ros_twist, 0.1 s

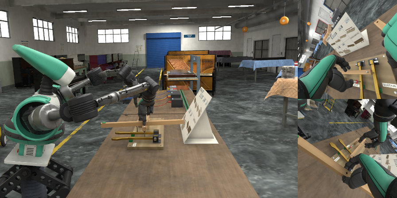R 538 -162 1031, -1 1 -100, -1 100 1, 16, tips 15 31 124, 24 62 125, 6 62 125, -10 43 56, -22 42 51. L 557 9 1081, -6 30 -95, -96 -27 -2, 31, tips 14 -23 124, 23 -70 125, 6 -70 125, -10 -40 66, -21 -39 59. Base. Camera 314 -1406 1376, 20 96 -18, 98 -20 -2

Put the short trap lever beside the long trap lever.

right_twist: {linear: {x: 0.000, y: 0.000, z: 0.000}, angular: {x: 0.00, y: 0.00, z: 0.00}}
right_gripper: {position: 0.001}
right_thumb: {thumb_x: 0.000, thumb_y: 0.000, thumb_z: 0.000}
right_index: {index_x: 0.000, index_y: 0.000, index_z: 0.000}
right_middle: {middle_x: 0.000, middle_y: 0.000, middle_z: 0.000}
right_ring: {ring_x: 0.000, ring_y: 0.000, ring_z: 0.000}
right_little: {little_x: 0.000, little_y: 0.000, little_z: 0.000}
left_twist: {linear: {x: 0.000, y: 0.000, z: 0.000}, angular: {x: 0.00, y: 0.00, z: 0.00}}
left_gripper: {position: 0.031}
left_thumb: {thumb_x: 0.000, thumb_y: 0.000, thumb_z: 0.000}
left_index: {index_x: 0.000, index_y: 0.000, index_z: 0.000}
left_middle: {middle_x: 0.000, middle_y: 0.000, middle_z: 0.000}
left_ring: {ring_x: 0.000, ring_y: 0.000, ring_z: 0.000}
left_little: {little_x: 0.000, little_y: 0.000, little_z: 0.000}
cmd_vel: {linear: {x: -0.016, y: 0.199}, angular: {z: 0.00}}
